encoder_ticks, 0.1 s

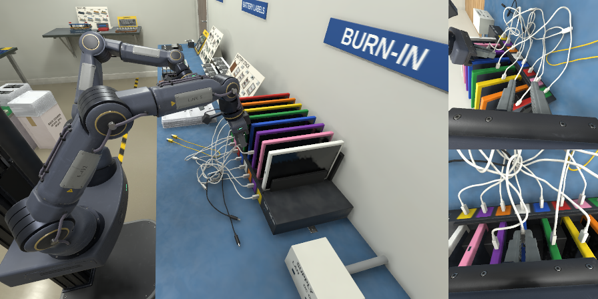R joints -32 50 -18 50 -12 71 22, 644 -35 154, 31 0 -95, 1 100 0, 6. L joints 46 23 50 88 12 55 16, 539 189 199, 36 -70 -61, -28 55 -79, 24. Torso joints 400. Base. Camera 432 -585 607, 20 74 -64, 97 -24 1
1680,2622,1846,2620,1911,2852,2301,6,2570,2314,2622,3044,2179,2677,2235,24,400,0,0,2048

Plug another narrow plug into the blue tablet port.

1682,2625,1846,2614,1911,2854,2300,3,2570,2314,2622,3044,2179,2677,2235,24,400,0,0,2048
